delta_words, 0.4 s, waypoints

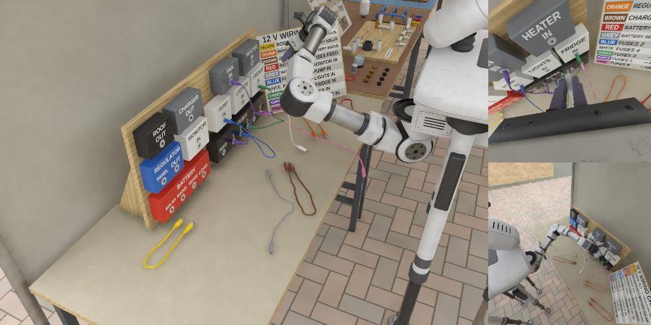R 123 692 1522, -53 76 38, 67 10 73, 12. Base. Camera 1051, -3 61 79, 100 4 0

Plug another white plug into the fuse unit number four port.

R right 0 close 12 B500500500
